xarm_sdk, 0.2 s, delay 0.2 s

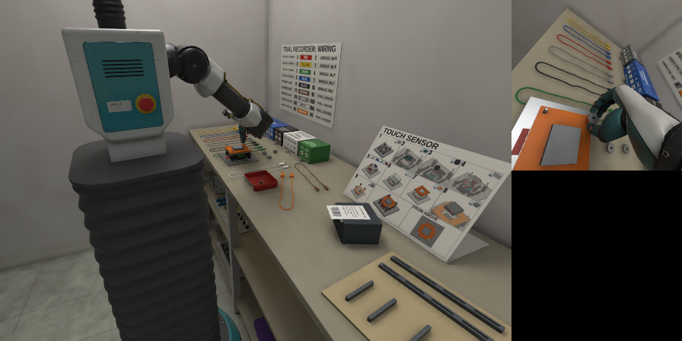R 453 -569 86, 0 0 -100, 91 -41 0, 17, tips 16 29 124, 23 62 126, 6 60 125, -10 43 56, -22 41 51. Base. Camera -815 46 534, 80 -44 -41, -48 -88 -1
arm.set_servo_cartesian([452.8, -568.9, 85.9, 179.9, -0.1, 65.6])
arm.set_gripper_position(150)
arm.move_thumb(15.9, 29.1, 124.3)
arm.move_index(23.4, 61.8, 125.9)
arm.move_middle(6.0, 60.2, 125.1)
arm.move_ring(-10.4, 43.2, 56.2)
arm.move_little(-21.8, 41.5, 51.0)
base.move(0.0, 0.0, 0.0)

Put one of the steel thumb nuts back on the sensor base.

arm.set_servo_cartesian([452.4, -569.6, 80.8, 179.9, -0.2, 51.2])
arm.set_gripper_position(21)
arm.move_thumb(17.2, 45.0, 119.4)
arm.move_index(21.5, 50.1, 121.8)
arm.move_middle(5.6, 55.2, 123.1)
arm.move_ring(-10.6, 43.5, 56.1)
arm.move_little(-21.4, 41.4, 51.2)
